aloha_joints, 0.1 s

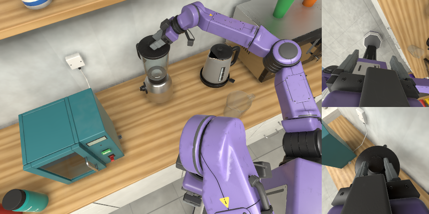R joints 132 62 49 61 109 59 141, 675 -532 397, 73 14 -67, 19 -98 0, 49. L joints 166 4 56 78 27 -120 94, 358 -17 549, 0 0 -100, 0 -100 0, 94. Torso joints 842. Camera 381 78 1008, 22 -44 -87, -93 -35 -5
[2.899, 0.069, 0.978, 1.356, 0.476, -2.100, 1.646, 1.00, 2.299, 1.090, 0.848, 1.071, 1.896, 1.038, 2.454, 0.52, 0.842]

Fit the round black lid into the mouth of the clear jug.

[2.899, 0.070, 0.978, 1.358, 0.476, -2.100, 1.645, 1.00, 2.292, 1.099, 0.847, 1.083, 1.896, 1.022, 2.460, 0.42, 0.842]
